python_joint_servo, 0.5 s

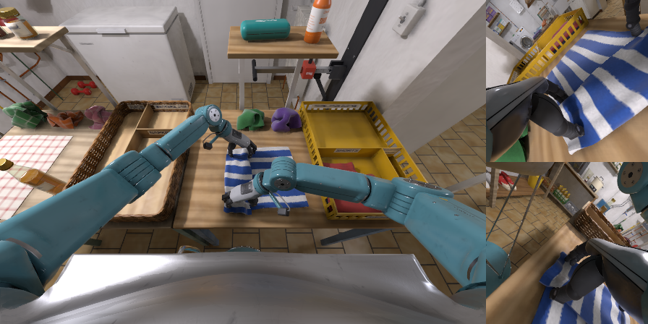R joints 48 31 -80 111 57 -53 -17, 310 4 20, 0 2 -100, -1 100 2, 67, tips 15 9 125, 21 90 126, 4 91 125. L joints 55 6 -51 53 71 -68 -63, 523 12 20, 0 2 -100, 0 100 2, 63, tips 16 -11 126, 20 -86 127, 4 -91 125. Torso joints 338. Base. Head 0 57. Camera 127 0 580, 54 0 -84, 0 -100 0
right.servo_j([0.836, 0.533, -1.400, 1.937, 0.993, -0.920, -0.295])
right.gripper.move(0.067)
right.move_thumb(0.015, 0.009, 0.125)
right.move_index(0.021, 0.090, 0.126)
right.move_middle(0.004, 0.091, 0.125)
left.servo_j([0.960, 0.110, -0.890, 0.930, 1.241, -1.193, -1.107])
left.gripper.move(0.063)
left.move_thumb(0.016, -0.011, 0.126)
left.move_index(0.020, -0.086, 0.127)
left.move_middle(0.004, -0.091, 0.125)
torso.move(0.338)
base.move(0.000, 0.000, 0.000)
head.move(0.001, 1.000)

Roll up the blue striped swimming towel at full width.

right.servo_j([0.850, 0.509, -1.418, 1.922, 0.981, -0.919, -0.271])
right.gripper.move(0.033)
right.move_thumb(0.016, 0.026, 0.123)
right.move_index(0.021, 0.073, 0.125)
right.move_middle(0.004, 0.076, 0.125)
left.servo_j([0.953, 0.128, -0.883, 0.942, 1.247, -1.198, -1.116])
left.gripper.move(0.034)
left.move_thumb(0.016, -0.027, 0.123)
left.move_index(0.020, -0.071, 0.124)
left.move_middle(0.004, -0.076, 0.124)
